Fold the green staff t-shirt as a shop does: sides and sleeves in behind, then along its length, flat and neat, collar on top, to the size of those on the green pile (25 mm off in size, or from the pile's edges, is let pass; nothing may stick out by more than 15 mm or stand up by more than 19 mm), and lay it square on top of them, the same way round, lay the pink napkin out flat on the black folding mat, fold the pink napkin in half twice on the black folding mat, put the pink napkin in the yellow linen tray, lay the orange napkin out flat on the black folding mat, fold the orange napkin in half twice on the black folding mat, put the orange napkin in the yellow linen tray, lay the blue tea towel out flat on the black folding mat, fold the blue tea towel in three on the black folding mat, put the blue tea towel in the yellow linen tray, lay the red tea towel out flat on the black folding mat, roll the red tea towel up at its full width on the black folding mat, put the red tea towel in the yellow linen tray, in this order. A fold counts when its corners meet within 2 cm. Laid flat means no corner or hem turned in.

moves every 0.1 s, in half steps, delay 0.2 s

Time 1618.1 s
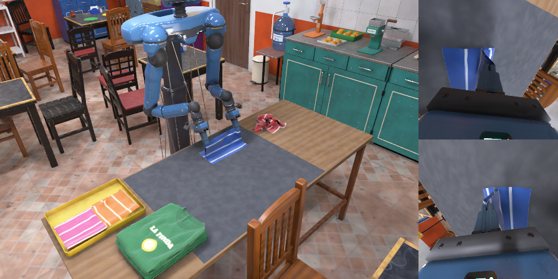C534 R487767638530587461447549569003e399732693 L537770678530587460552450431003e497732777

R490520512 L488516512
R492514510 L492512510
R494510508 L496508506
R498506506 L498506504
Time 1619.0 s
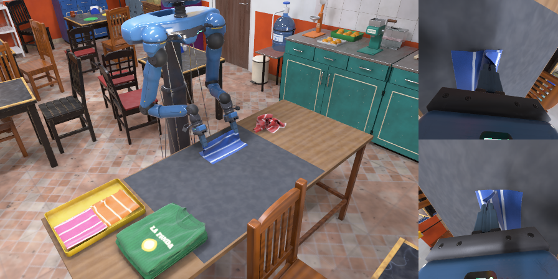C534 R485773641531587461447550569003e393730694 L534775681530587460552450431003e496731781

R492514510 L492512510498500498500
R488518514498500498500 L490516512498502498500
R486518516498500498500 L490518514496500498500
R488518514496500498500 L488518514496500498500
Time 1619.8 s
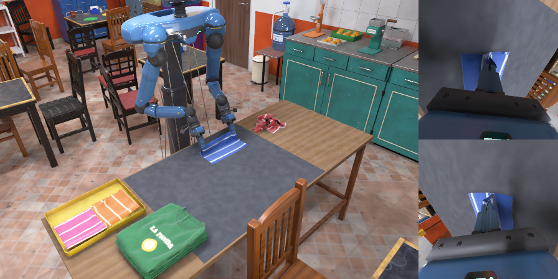C534 R481778645533584457449554567003e385727693 L531780685533584457551446433003e497728789

R490514512492500494500 L492512510492500494500
R490514512492498494500 L492512510492500494500
R488518514492498494500 L490514512492500494500
R488522516490500492500 L490516514490500492500
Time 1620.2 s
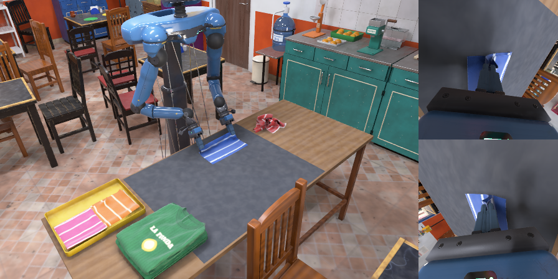C534 R479782648536580453451560564003e379725690 L529783687537580453549440436003e499726794

R490520514490500492500 L492514512488500492500
R490518510490500492500 L494512508490500492500
hold
L500502500498500498500
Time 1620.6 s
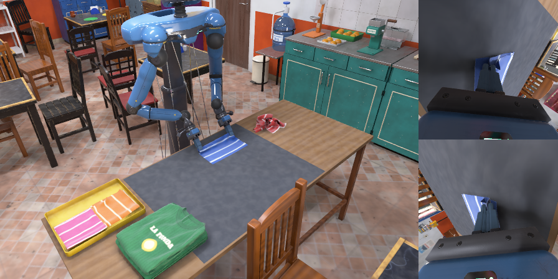C534 R477786651541575447454567559003e375723682 L527786690541574447545433441003e504723799

hold
hold
hold
R500500500500500500515 L500498500500500500514
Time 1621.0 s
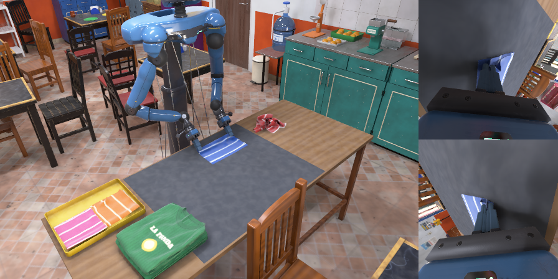C534 R476787652542572446456569557003e374722679 L527787690543572445544430443003e507723799

R502498500500500500509 L502498498500500500509
R504498498 L502498498
R504496496500500500509 L502496496500500500513
R502496496
R502496496 L502496498
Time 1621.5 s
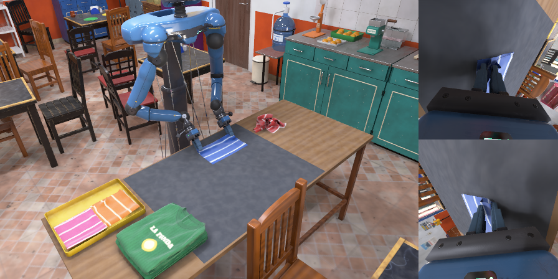C534 R476787651542573446456569557018e375723680 L527787690543572445543430443012e506723799

R504496496
R504496498 L500496498
R500494502 L498494502
R496490508 L496492506
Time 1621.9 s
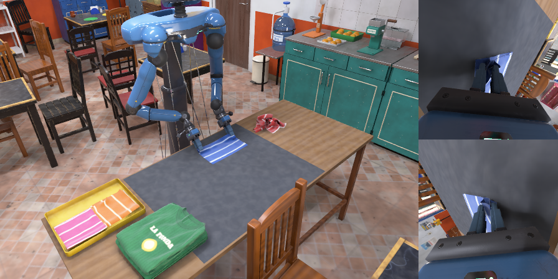C534 R477786651542573446456569557016e375723681 L528786689543572445544430443016e506723799

R490488512 L492488512
R488488512 L490486514
R490486512 L490484512
R492482510 L494482510500500502500
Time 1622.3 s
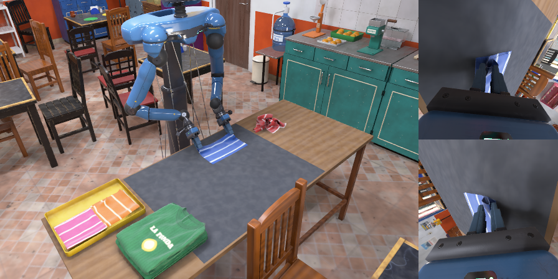C534 R476784652542573446456569557016e374722679 L526784691543572445544430443016e507722800

R494478506504500504500 L496478506504500504500
R496474504510500508500 L496474504510500508500
R496470504512500508500 L496470502512500510500
R496470504512500508500 L496470502512500508500
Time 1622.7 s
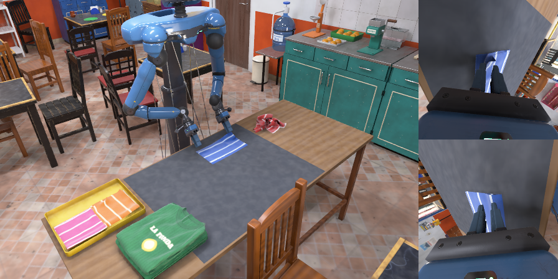C534 R474780654541575447454567559016e372721676 L525779693541574447545433441016e509721802

R496476502512500510500 L496476502512500508500
R498482502510500510500 L498484502512500508500
R500490500506500506500 L500492500508500506500
hold
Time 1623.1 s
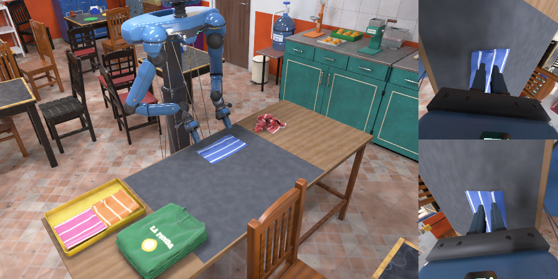C534 R473774655535582455450558565016e372721682 L524774693536581454549442436016e505722801

hold
hold
R504502494508500506496 L504502496508500506496
R508506486516500512493 L508504490516500512493
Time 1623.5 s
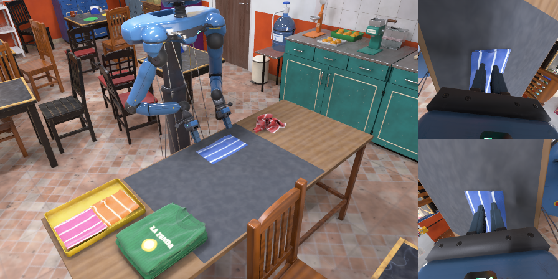C534 R473773655534583456449556566016e373722684 L524773693534583456550444434016e503723799

R518508474518500512500 L518508480518498514500
R525512462518498514495 L526510472518498512490
R531514454518498514500 L533512467518498512500
R535514451518498514495 L535514465518498514495
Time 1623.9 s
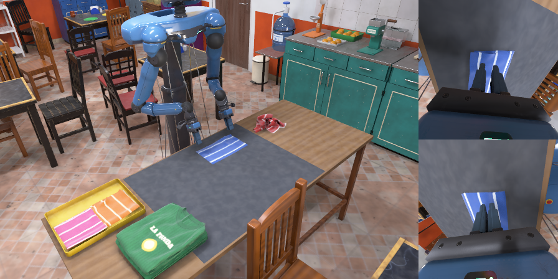C534 R476775651527590466445544571004e381726692 L527774690527590465555456429011e498727791

R535514453520498514500 L533516463518498514500
R533514459518500514500 L531516462520500514500
R533516461516500514500 L531518464518500514500
R533520463516500514500 L531520464516500512500
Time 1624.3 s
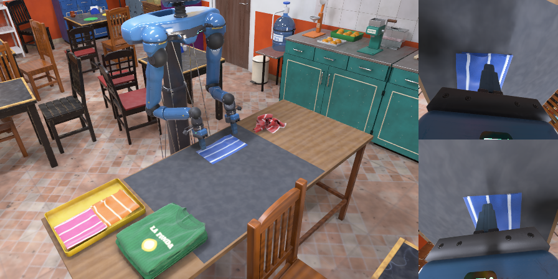C534 R483778640518596480440527575000e402733693 L534778682518596478560472425000e497734772

R531522464516500512500 L529522464516500512500
R529522466516500512500 L527522464516500514500
R522518474516500514500 L522520474516500514500
R514516484514500514500 L516518484514500512500
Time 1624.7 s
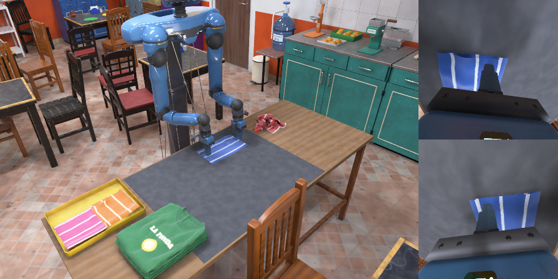C534 R490783632508599492438511577000e419736684 L541783674507599491561488422000e503736754

R506516492508500508500 L506516492508500506500
R500514500 L500514498
R498514504 L498512502500500500500
R498514504 L498512502
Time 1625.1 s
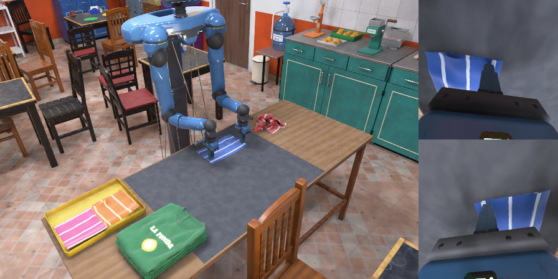C534 R493787629500600501437499578000e429736677 L544787671500600500562500421000e508735743

R500512502 L498512502
R502508500 L500508500
R500504500
L500500500
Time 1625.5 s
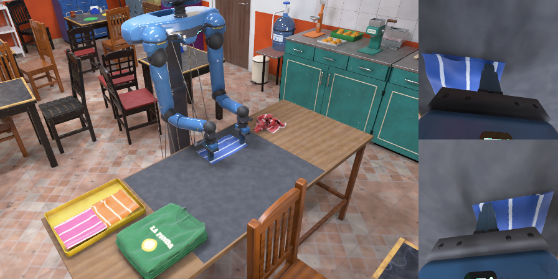C534 R493790629500600500437500578000e429736677 L543790671500600500562500421000e508735743

hold
hold
R502500500 L502500500
R502500498 L502500498
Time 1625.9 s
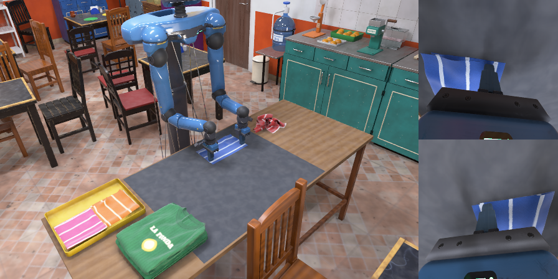C534 R493790629500600500437500578000e429736677 L543790671500600500562500421000e508735743

R504500496 L504500496
R504500494 L504500496
R506500496 L506500494
R506500496 L506500494
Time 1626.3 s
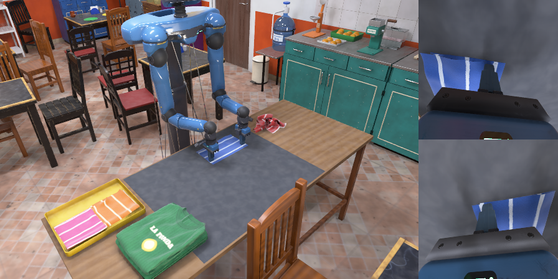C534 R493790629500600500437500578000e429736677 L544790671500600500562500421000e508735743

R506500494 L506500496
R504500494 L506500496
R502500496
R502500498 L502500498
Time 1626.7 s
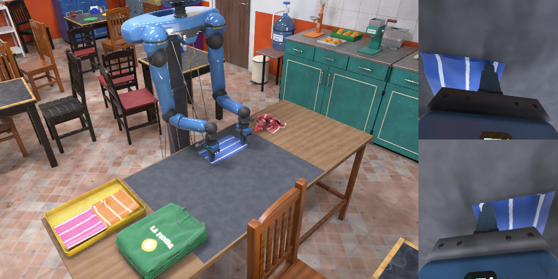C534 R494790628500600500437500578000e431735676 L545790670500600500562500421000e509735741

hold
hold
hold
R500496498 L500494500
R502490498 L502490498
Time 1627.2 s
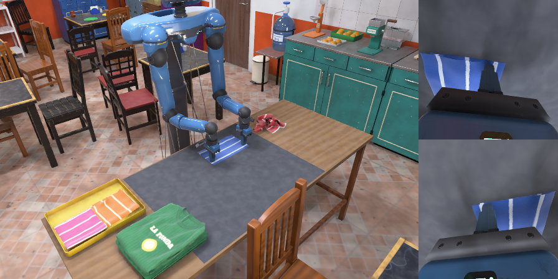C534 R495790627500600500437500578000e431735675 L546790669500600500562500421000e510735741

R502488498 L502488496
R504490496502500500514 L502490496502500500514
R506494492504500504510 L506494492506500504510
R508498488508500508519 L512498488508500508519
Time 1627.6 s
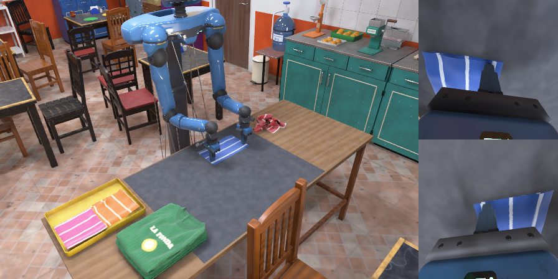C534 R495788627500600501437499578000e431735675 L546788669500600500562500421000e510735740

R510500486510500508500 L512502488510500508500
R510502488510502508500 L510502490510500508500
R506504494 L506502494
R502504500 L502504500
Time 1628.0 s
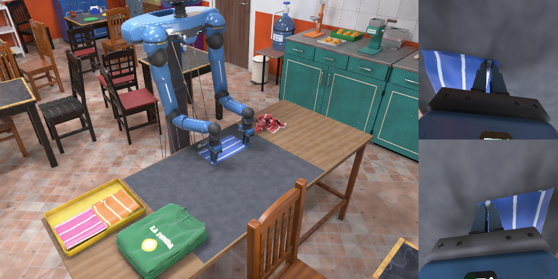C534 R497788624495600507438492578010e437734671 L548788666495600506562508422012e513734735

R500504502 L498506502
R500506502 L498508502
R500508500 L500508500
R500508498 L500506498
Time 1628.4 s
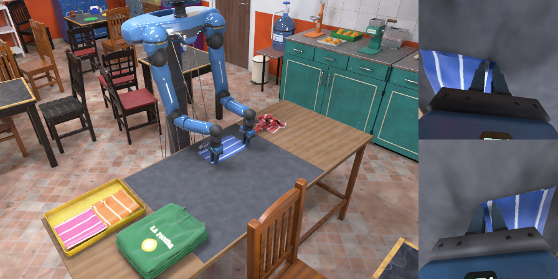C534 R498789624493599508438490578019e439733669 L548789666494600508562510422019e515733732

hold
L500500500
hold
hold
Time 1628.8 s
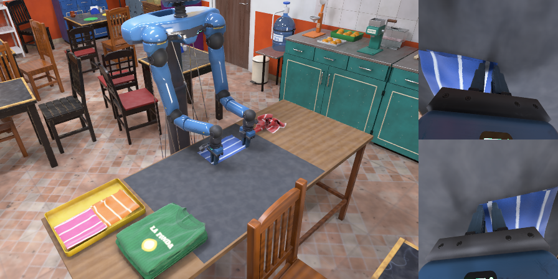C534 R498790624493599508438490578019e439733669 L548790666494600508562510422019e515733732

R500500500500500500495 L500500500500500500495
R500500500500500500490 L500500500500500498490
R500498498500500500490 L502500500500500500490
R502500498502498500500 L502500498
R504500498502498502500 L502500498502498502500
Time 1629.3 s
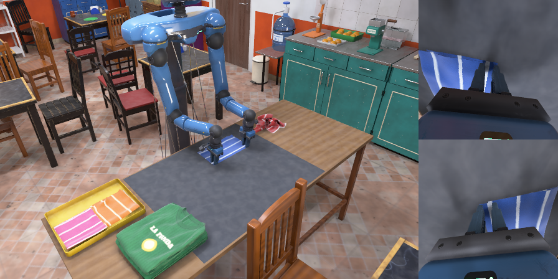C534 R498790624494599508438490578019e439733669 L548790666494600508562510422014e514733732

R504498496504500504500 L502500496504500502500
L502500496506500504500
R502500498504500502500 L502500496506500504500
R502502500504500502500
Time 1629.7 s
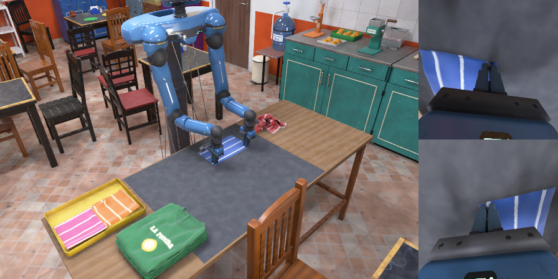C534 R498790623492599510438487577008e440733667 L549790666493599509562512422008e515733731

R500500500
hold
R500500500
hold
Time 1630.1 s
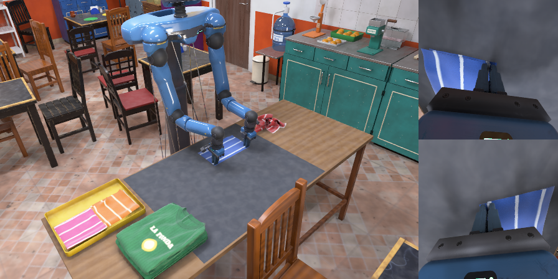C534 R499790623491599512438485577008e442732666 L549790665491599512561515423008e517732729

R500496500 L500496502
R500492500 L500492502
R500488500 L500486500
R498482502 L500480502
R492472508492500494500 L494472508492500494500
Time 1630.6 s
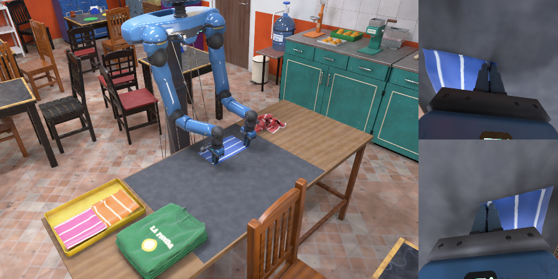C534 R499789623491599512438485577008e442732666 L549789665491599512561515423008e516732729

R484462516484500488500 L486464518484500488500
R474452526480500484500 L475454532480500484500
R467450531480500484500 L469450540480500484500
R472460528480500484500 L473458536480500484500
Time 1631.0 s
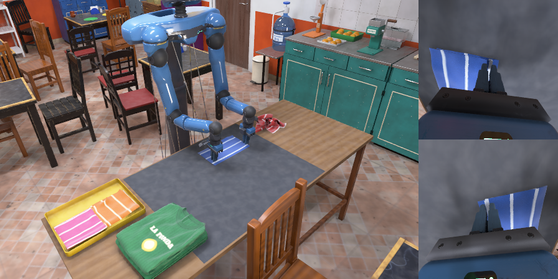C534 R497783624495600506438492578008e437734670 L548783667496600506562507422008e513734734

R482472518482500486500 L482472524482500486500
R492486508490500492500 L492488510490500492500
hold
hold
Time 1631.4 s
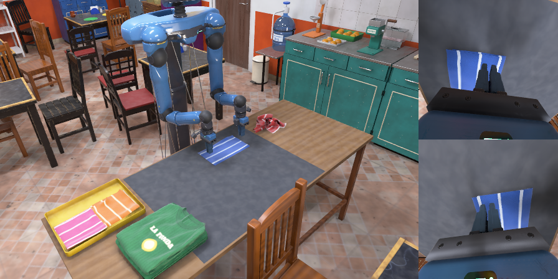C534 R491774630508599491438512577008e424736681 L542774674508599490562488422008e505736750

R500502498500500500500
hold
hold
hold
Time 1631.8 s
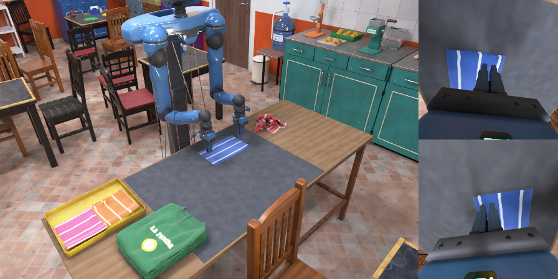C534 R491774630509599490438513577008e423736681 L542774674509599489562486422008e504736751

hold
R500500502 L500500500
hold
L498498502
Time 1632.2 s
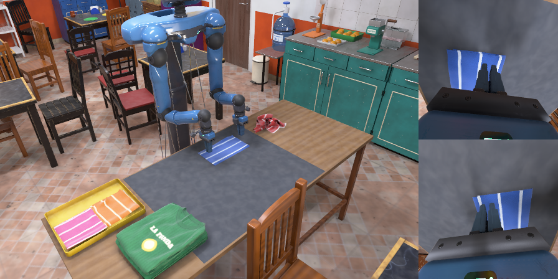C534 R491774630509599490438514577008e423736681 L542774675509599489562486422008e504736751

hold
hold
R506510492508500506504
R514524484516500512507
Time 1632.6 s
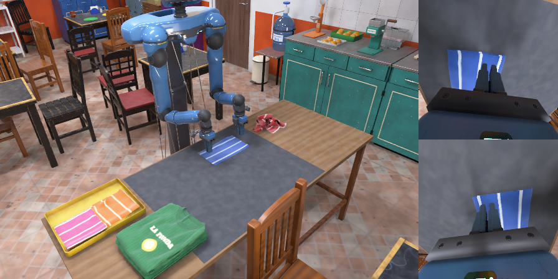C534 R491774630509599490438514577008e423736682 L542774675509599489562486422008e504736751

R524536476518500514500
R528544472518500516511
R526542476518500516500
R518536484516500514500 L500500500
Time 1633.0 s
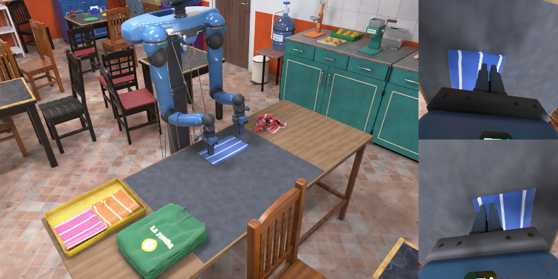C534 R494779627501600499437502578009e430735676 L542774675509599489562486422008e504736751

R508526492510500508500
R502516498
R500512502
R498512502
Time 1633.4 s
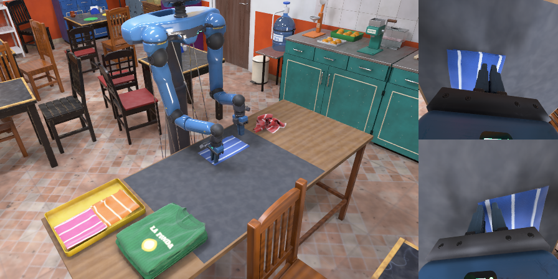C534 R498787623491599511438486577019e441733667 L542774675509599490562486422008e504736751

R500510502
hold
hold
R500502500
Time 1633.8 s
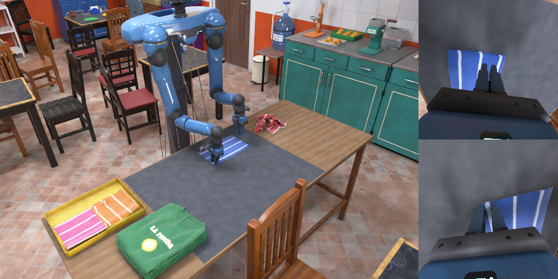C534 R498790624491599511438486577019e440733667 L542774675509599489562486422008e504736751

hold
hold
R500502500500500500495
hold
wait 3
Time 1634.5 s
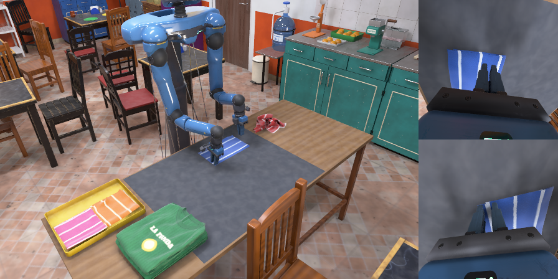C534 R498790624492599511438486577019e440733667 L542774675509599489562486422008e504736751

hold
R500500500502500500497
R500500498504500502500
R502500496504500504497
R504500496504500504500
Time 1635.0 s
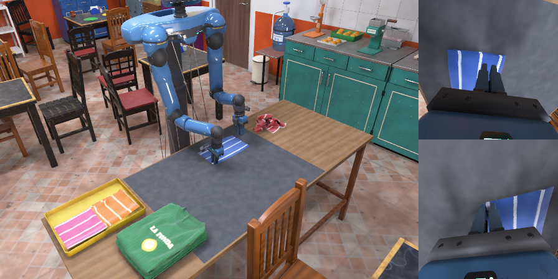C534 R498790624492599511438486577011e441733667 L542774675509599489562486422008e504736751

R504500498506500504503
R502500498508500506500
R502500498506500506500
hold
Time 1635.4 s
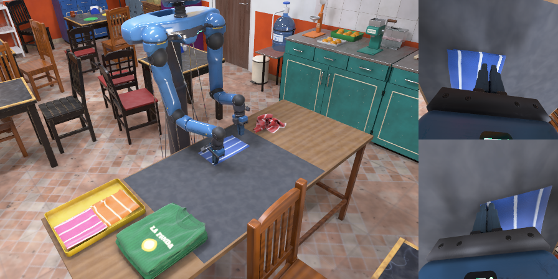C534 R499790623489598515438481577006e443732665 L542774675509599489562486422008e504736751

hold
hold
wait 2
R500494498
R500488498
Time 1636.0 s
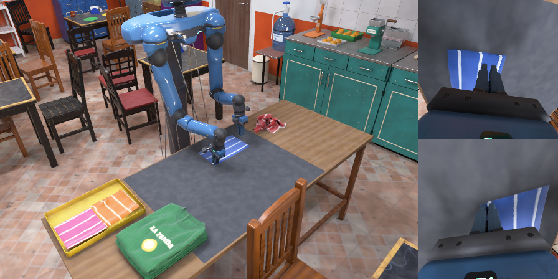C534 R499790623486597517439478576008e445731663 L542774675509599489562486422008e504736751

R502484500
R502482500500502500500 L500500500500498500500
R500486500498514500500 L500500500500486500500
R500494502496528500505 L500500500500472502505
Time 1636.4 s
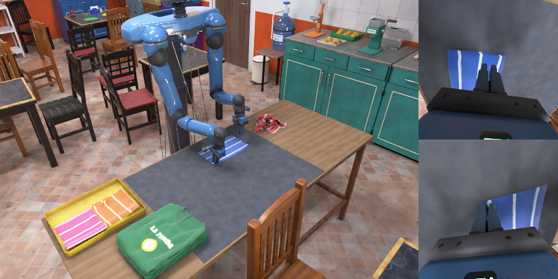C534 R499788623486597517439478576008e445731663 L542774675509599489562486422008e504736751

R500496502494534500500 L502500498500466504500
R500496504494534500500 L502500496500466504500
R500498504496534500500 L502502494500466502500
R500498504496534500505 L504504494500466502510
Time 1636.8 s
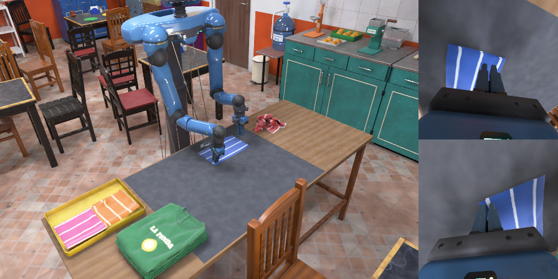C534 R499786623489598517453480586008e444731664 L542774675509599491574487434008e505736750

R498498504494534500500 L504506494500466504500
R498498506494534502500 L502506494500466504500
R498498506496532502500 L502506492500468504500
R498498504496532500505 L504506492500468504505
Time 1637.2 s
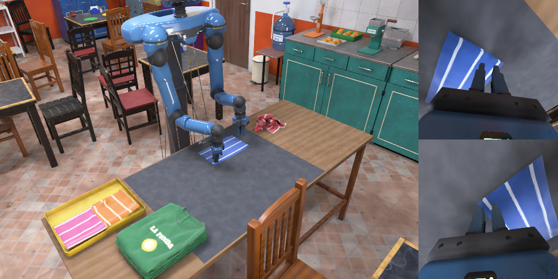C534 R499785624493599515478484596018e441732666 L543775673509599493589489456018e506736748

R498498506494534500500 L504506492500466502500
R498496508494534500500 L502508492502466502500
R496498508496534500500 L502506490500466504500
R496498508496534500505 L502508492500466504505
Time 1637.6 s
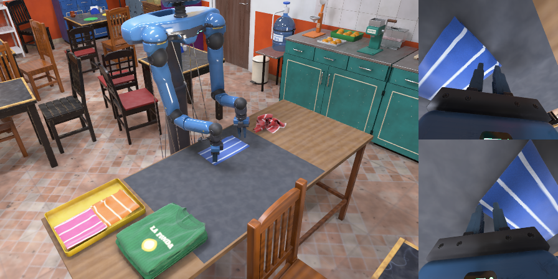C534 R499785625496599513503487599023e439733668 L544777671508600496598492481023e507736745

R496498508494532502500 L504508492500466504500
R498498506494532502500 L504508492500468504500
R498500504496534500500 L504508492500468502500
R498500504496534500505 L502512492500466502505
